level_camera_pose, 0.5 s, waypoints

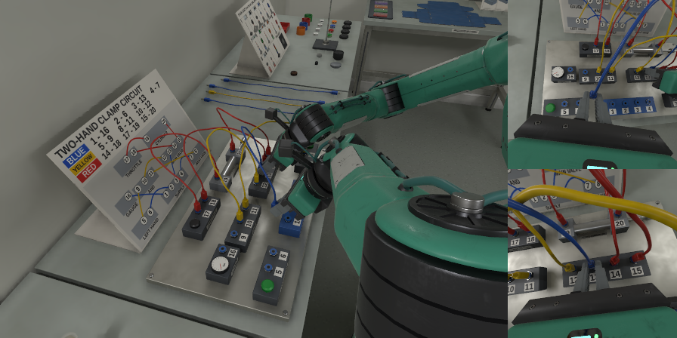R 24 616 733, -56 81 17, 28 -1 96, 12. L 49 521 493, -52 81 28, 48 0 88, 12. Base. Camera 684, 0 65 76, 100 1 0
R506654433444581517528499596012 L512630373448581528548500588012 B500500500

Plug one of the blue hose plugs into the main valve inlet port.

R505653433444581517528500596000 L512630373448581528548500588000
